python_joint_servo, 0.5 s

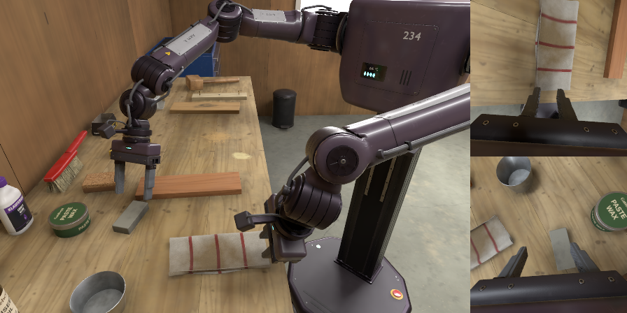R joints 102 40 -126 59 -41 24 -79, 706 -328 98, 38 23 -90, 38 -92 -7, 75. L joints 96 11 -119 59 -48 41 112, 595 -3 75, -13 -46 -88, -59 -68 44, 28. Torso joints 777. Camera 934 250 539, -60 -60 -52, -70 71 -1
right.servo_j([1.775, 0.692, -2.201, 1.031, -0.710, 0.420, -1.383])
right.gripper.move(0.075)
left.servo_j([1.675, 0.196, -2.076, 1.022, -0.832, 0.718, 1.950])
left.gripper.move(0.028)
torso.move(0.777)

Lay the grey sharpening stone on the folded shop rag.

right.servo_j([1.771, 0.745, -2.205, 1.019, -0.683, 0.438, -1.584])
left.servo_j([1.687, 0.199, -2.073, 1.026, -0.842, 0.725, 1.950])
